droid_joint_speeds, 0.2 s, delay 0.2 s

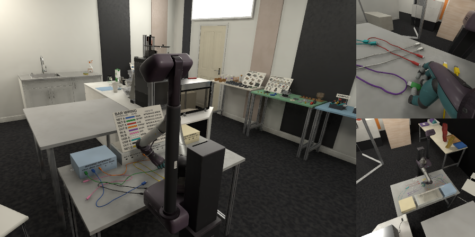R joints 29 68 34 80 119 -89 25, 493 -200 11, 9 -46 -88, -98 -19 0, 15, tips 17 26 107, 17 68 108, 7 44 74, -10 40 66, -21 39 59. Torso joints 704. Base. Camera -661 619 901, 73 -59 -34, -62 -79 4

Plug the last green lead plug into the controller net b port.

[0.00, 0.02, -0.01, -0.01, 0.00, 0.01, 0.00, 0.84, 0.000, 0.000, 0.000, 0.000, 0.000, 0.000, 0.000, 0.000, 0.000, 0.000, 0.000, 0.000, 0.000, 0.000, 0.000, 0.000, 0.000, 0.000, 0.00]
